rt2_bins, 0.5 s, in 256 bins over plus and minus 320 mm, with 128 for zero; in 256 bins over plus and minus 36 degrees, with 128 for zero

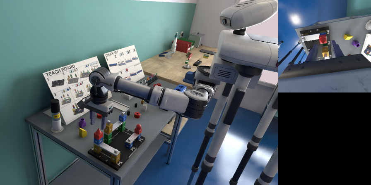R 637 417 1048, 1 0 -100, 100 -9 1, 46. Base. Camera 292 1009 1579, 26 -85 -47, -93 -35 12

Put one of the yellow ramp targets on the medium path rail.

0 144 119 128 127 129 221 149 128 128 128
